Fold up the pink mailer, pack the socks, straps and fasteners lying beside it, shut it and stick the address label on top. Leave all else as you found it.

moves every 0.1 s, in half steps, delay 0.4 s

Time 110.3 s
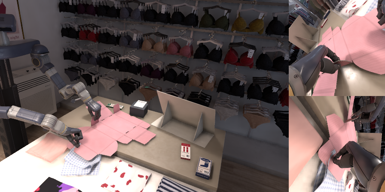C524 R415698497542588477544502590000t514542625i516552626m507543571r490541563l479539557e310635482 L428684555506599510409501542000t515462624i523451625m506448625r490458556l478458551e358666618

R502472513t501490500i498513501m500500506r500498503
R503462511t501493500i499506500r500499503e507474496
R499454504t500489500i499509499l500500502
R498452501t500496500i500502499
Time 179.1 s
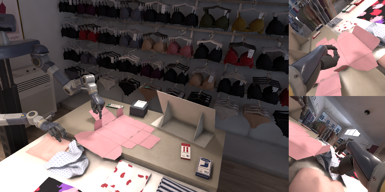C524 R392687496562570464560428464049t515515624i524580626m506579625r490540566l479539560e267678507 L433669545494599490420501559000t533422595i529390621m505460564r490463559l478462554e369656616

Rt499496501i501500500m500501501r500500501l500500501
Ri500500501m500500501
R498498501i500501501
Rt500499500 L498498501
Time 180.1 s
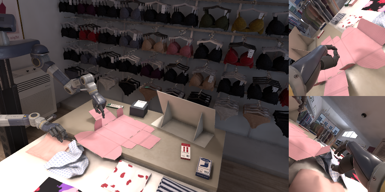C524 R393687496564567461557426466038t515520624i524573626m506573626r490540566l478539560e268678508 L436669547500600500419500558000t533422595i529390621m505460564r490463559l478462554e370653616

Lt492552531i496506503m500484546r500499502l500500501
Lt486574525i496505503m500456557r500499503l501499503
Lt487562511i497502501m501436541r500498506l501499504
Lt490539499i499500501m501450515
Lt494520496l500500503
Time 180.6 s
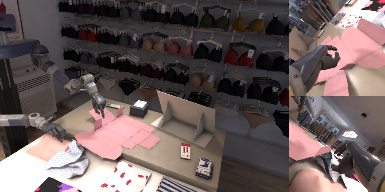C524 R393687496564567461557426466038t515520624i524573626m506573626r490540566l478539560e268678508 L436669547500600500419500558000t532432607i527390622m505462574r490462559l478462554e370653616

Lt497511497m500491499
Ll500500501
Lt499498501i500502501m500501500
R505502497 L498508501t500492501i500505501m500510500
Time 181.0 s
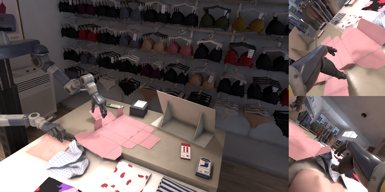C524 R393687496564567461557426466038t515520624i524573626m506573626r490540566l478539560e268678508 L436669547500600500419500558093t517504625i524394624m506399626r490460565l479461558e370653616

R515506492 L498520501t500490501i500506500m500511500
R521508487 L498528501t500488501i500511500m500511500
R523506486 L498530501t500491500i500510499m500512499
R521506486 L497534503t500495500i500511500m500512500
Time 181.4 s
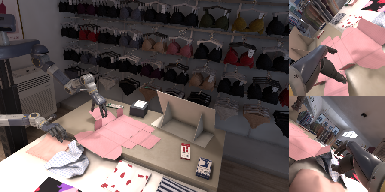C524 R393687496564567461557426466038t515520624i524573626m506573626r490540566l478539560e268678508 L436669547500600499419500558096t515510624i524397625m506396626r490460566l479461560e370653616

R519506485 L495540503i500512500m500512500
R519506487 L496538501t500498498i500512500m500512500e491510508
R521504487 L496536499t500491499i500512500m500511500
R521500487 L498534501t500489500i500505500m500505500
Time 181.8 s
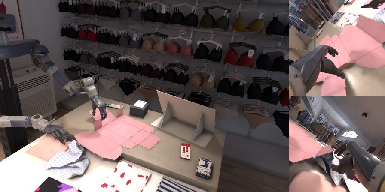C524 R398689493563567461557426466038t515520624i524573626m506573626r490540566l478539560e273677505 L436675547500600500419500558069t515496627i524411625m506412625r490460566l479461560e368656616

R518500489 L498532501t500488500i500505500m500503500
R511498491 L498522501t500498500i500501500
Lt500493499i500506499m500505499r500499499l500500499
Lt500496500i500501500m501500500r500500501l501500500
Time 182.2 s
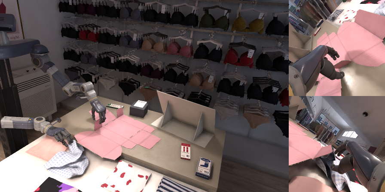C524 R403690490563567461557426466038t515520624i524573626m506573626r490540566l478539560e278674502 L435684547500600500419500558049t515490624i524425625m506427625r490460566l479461560e366659618

Rt500502500i500496500m500497500 Lt500495500i500502500m500501500
Rt500505500i500493500m500494500 Lt500496500i500504500m500504500
Ri500493500 Lt499496500
Rt500505500i500493500m500494500 Lt499496500i500504500m500504500
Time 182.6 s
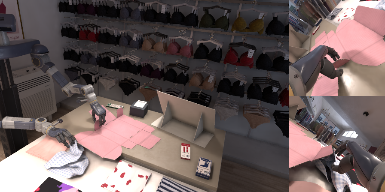C524 R405691489564567461557426466038t515520624i524573626m506573626r490540566l478539560e281673501 L435688547500600500419500558037t515482624i524430625m506430625r490460565l478461559e364660618

Rt500504500i500493500m500494500 Lt500496500i500504500m500504500
Rt500504500i500493499m500494499 Lt500496500i500504500m500504500
Rt500504500i500492499m500494499 Lt500496500i500504500m500504500
Rt500505500i500493500m500495500 Lt500496500i500504500m500504500
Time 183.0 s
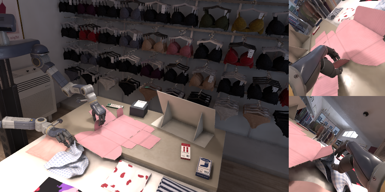C524 R405691489564567461557426466027t515525624i524567626m506567626r490540566l478539560e281673501 L435688547500600500419500558028t515476624i524434625m506434625r491460566l479461560e364660618

Rt500505500i500495500m500496500 Lt500496500i500504500m500504500
Rt500505500i500494500m500495500 Lt500496500i500504500m500504500
Rt500505500i500493499m500495500 Lt500496500i500505500m500504500
Rt500505500i500493499m500495500 Lt500496500i500505500m500504500
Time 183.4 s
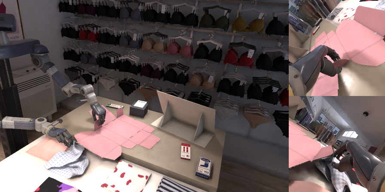C524 R405691489564567461557426466014t515530624i524558625m506560625r490540566l478539560e281673501 L435688547500600500419500558018t515472624i524438625m506439625r491460566l479461560e364660618

Rt500505500i499495499m500495500 Lt500496500i500505500m500504500
Rt500505500m500495500 Lt500496500i500505500m500504500
Rt500505500m500495500 Lt500496500m500504500
Rt500507500 Lt500498500i500501500m500501500
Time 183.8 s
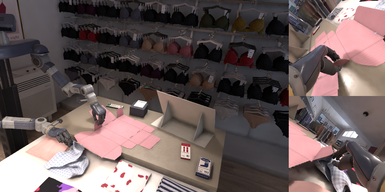C524 R405691489564567461557426466002t515536625i524551626m506554625r490540566l478539560e281673501 L435688547500600500419500558008t515467624i524444625m506444625r491460566l479461560e364660618

Rt500508499 Lt501488495i498506497m500504497r499499498l500500499
Lt502477490i497511495m499509494r500500497l500500497
Rt502516493i498493497m499491495r500500498l501500499 Lt503472486i496514493m499512492r500500497
Rt503527488i496488495m498486492r500500497l501500497 Lt503474488r500500497l501500497
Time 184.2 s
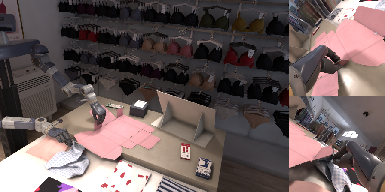C524 R405691489564567461557426466000t515539625i524548625m507549626r490540566l478539560e281673501 L435688547500600500419500558001t515464625i524448626m506448625r491460566l479461560e364660618

Rt504532483i495485493m497484490r500500497 Lt503474488m499512494r500500497l501499497
Rt504532484r500500497l501500497 Li496514494r500500497
Rr500500497l501500498 Lr500500497l500500498
Ri496486493r500500497l500500498 Lr500500497l500500498
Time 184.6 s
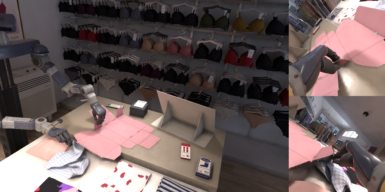C524 R405691489564567461557426466000t515541625i524547625m507548626r490540565l479539559e281673501 L435688547500600500418500558000t515461623i524449625m507449624r490460563l479461557e364660618

Rr500500497l500500498
Rr500500497l500500498
Rt504530485l500501498 Lr499499498l500499499
Rr500501498l500501498
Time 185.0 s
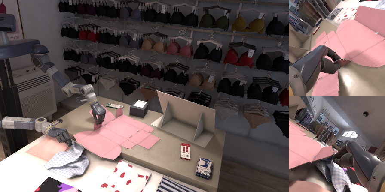C524 R405691489564567461557426466000t514543625i522547625m506547626r490540561l479539555e281673501 L435688547500600500418500558000t516462624i527450625m509449624r491460560l479460554e364660618

hold
Rl500501499 Lt503473487r500498499l500499499
Rr499501499l500501499
Rl500501499
Rr500501499
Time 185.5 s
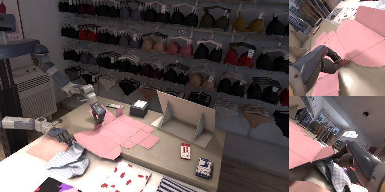C524 R405691489564567461557426466000t515543624i523547625m506547626r490541557l479540552e281673501 L435688547500600500418500558000t516462624i527450625m508449624r490459557l479459552e364660618

Rr500502499
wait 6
Lt504473487i493514493r500499499
hold
hold
hold
hold
hold
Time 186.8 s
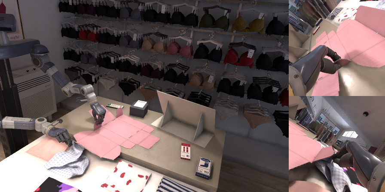C524 R405691489564567461557426466000t515543624i523547625m506547626r490543556l478542551e281673501 L435688547500600500418500558000t517462624i528450625m509449624r490458556l478458551e364660618

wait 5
Li492515493
hold
hold
hold
hold
R498498499
hold
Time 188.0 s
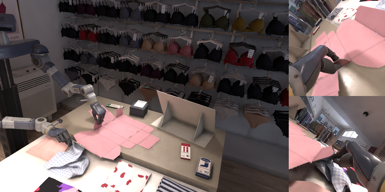C524 R405691489564567461557426466000t515543624i523547625m506547626r490543556l478542551e281673501 L435688547500600500419500558000t516461624i521449625m508449624r490457556l478458551e364660618

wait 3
R498496499
R497490497
R495484494 Li499514493m497512493
R493486489
R491492487
R490502486 Li502516492m503509495
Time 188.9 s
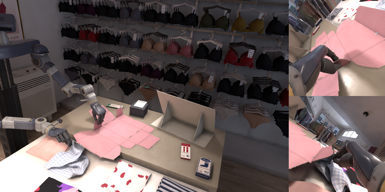C524 R405690488563567461557426466000t515543624i523547625m506547626r490543556l478542551e280673501 L435688547500600500419500558000t516461624i520449625m508449624r490457556l478458551e364660618

R490508486
R491514489t501500500i501503501m500503500r500500501l500500501 Lt504474488i500516492
R492518491r500498505l501499504 L498498501i495513494m501509495
R494518494i500502500r500498507l501498506
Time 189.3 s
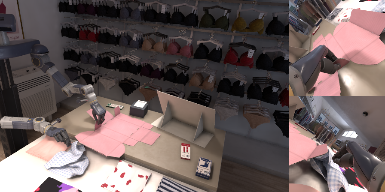C524 R404688486564567461557426466000t515543624i523547625m506547626r490543556l478542551e279673500 L435688547500600499419500558000t514461623i517448625m502450624r490457556l478458551e364660618

R494516494t501512496i498495498m499495497 Lt500474488m499511494
Rt502518493i497492496m499492495r500500501l500500501 Lt500475488i497515493m497512493
Rt502521491i497490496m499491495r500500498l500501498
R498498499m500491495r500500497
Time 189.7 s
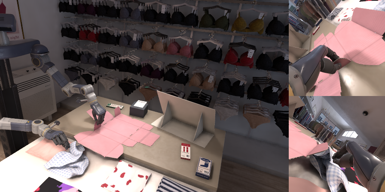C524 R403692483564567461557426466000t515542625i524550626m506550626r490542559l479541553e277674501 L435688547500600500419500558000t518461623i523448625m507449624r490457556l478458551e364660618

Rt503522490i497489495m500490494l500501498 Lt501473488i501514494m497510494
Rt502519492i498490496m499491495r500501498l500500498
Rt500513495i498493497m498495497
Ri498493497l501500500 Li499513494m497511494
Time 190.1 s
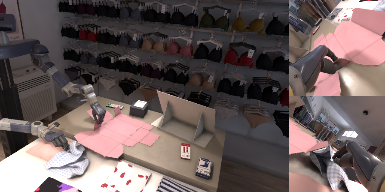C524 R402693482564567461557426466000t515545624i523550625m505549625r490541561l478540555e277674501 L435688547500600500419500558000t516462624i518451624m508451624r490457556l478458551e364661618

Rt501516493i497491496m499493496
Rm499492496
Rt502519492i497490496m499491496 Lt499474488i497512495m499509495
Rt502519491i496489495m500491495
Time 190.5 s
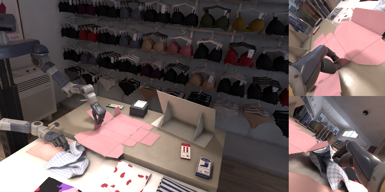C524 R402693482564567461557426466000t515545624i524551626m506549625r490542559l478541553e277674501 L435688547500600500418500558000t517462624i522449625m508450624r490457556l478458551e364661618

Rt502516493i497491496m499493496
Rt501513495i497492497m499494497 Li498513494m502508496
Rt501514494
Rt501516493i497490496m500493496
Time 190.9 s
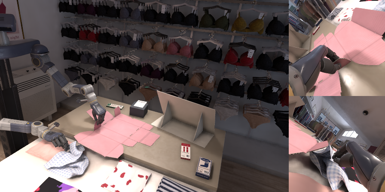C524 R402693482564567461557426466000t516546624i524551626m506549625r490542559l479541553e277674501 L435688547500600500418500558000t517461624i523449626m504450624r490457556l478458551e364660618

Rt501513494i498491496m500494496 Lt498474488i497511495m499510494
Rt501512495m499494497
Rt501513495m499494497r500500501
Rt501518492i496489496m499492496r499500500
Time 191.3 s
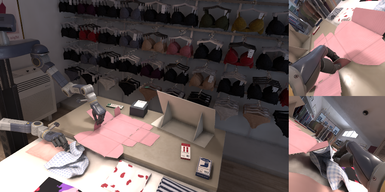C524 R402693482564567461557426466000t516546624i524552626m506549625r490542559l479541553e277674501 L435688547500600500418500558000t517461624i524449625m507450625r490457556l478458551e364660618

hold
Rt501514494i497490496m499494496r500500499
Rt500510496i498492497m499496498r501500500
Rt501511495m500496497r500500501
Rt501514494i497490496m500494497
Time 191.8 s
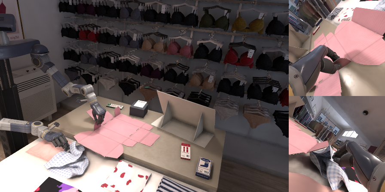C524 R402693482564567461557426466000t516547623i524552626m506548625r490542559l479541553e277674501 L435688547500600500418500558000t517461624i525449625m507450624r490457556l478458551e364660618

Ri497490496r499500500
Rr500500499
Rt501513494i497491496 Lt496474488i496510496
Rt501513495m500495497
Rt501514494i497490496
Rt501515493m499494496 Li497512494
Rt501513494i497490496 L499498502
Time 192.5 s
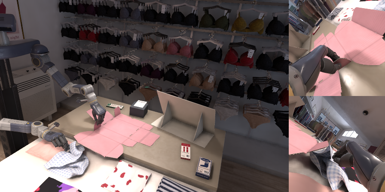C524 R402693482564567461557426466000t516547623i524552626m506548624r490542559l479541554e277674501 L435688547500600500418500558000t517461624i525449625m507450624r490457556l478458551e364660618

Rt501514494 L499488504498498501500
Rt502517492i497488495m500492496 L496476505
Rt502519491i496487495m500492496l500500499 L496470507498498501500
Rt502517492i496488495m500493496r500500499 L495470509495498503500
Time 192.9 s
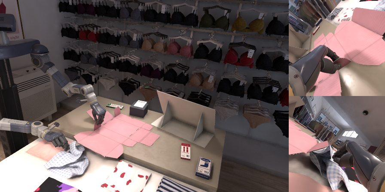C524 R402693482564567461557426466000t516547623i524552626m507548625r490542559l479541553e277674501 L435688547500600500419500558000t517461624i524448626m507449625r490457556l478458551e364660618

Rt502525487i494481492m498485493r500501498l500501499 L494474513
Rl500501499 L493478517i497511495m498511493
Rr500501498l500501499 L493486515
Rm498488492l500500499
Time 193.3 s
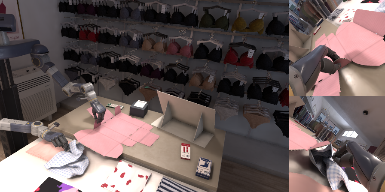C524 R402693482564567461557426466000t516547623i525552626m506548624r490542559l479541553e277674501 L435684548499600498418500557000t517461624i524449625m507449624r490457556l478458551e365660619

Rt499497501i500501500m500506501r500499502l501499502 Li496509496m496512493
Rr500498505l501498504
Rr500498507l501498506
Rt500513495i497491497m500496497r500499504l500499503 Li497511495
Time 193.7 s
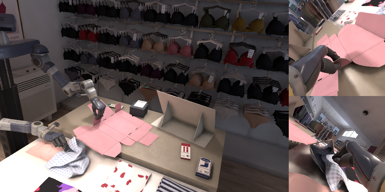C524 R402693482564567461557426466000t516546624i524550625m506544624r490543557l478542552e277674501 L434680551499600496417501556000t517461624i525449625m509449624r490457556l478458551e365660620

Rt501518492i496488495m500493495r500500499l500501500 L498498501500498500500
Rt501515494i496489496m500494497l500501498
Rt500510495i497492496m499496498 Li496509496
Rt500510496m499497499r500501499l500500499
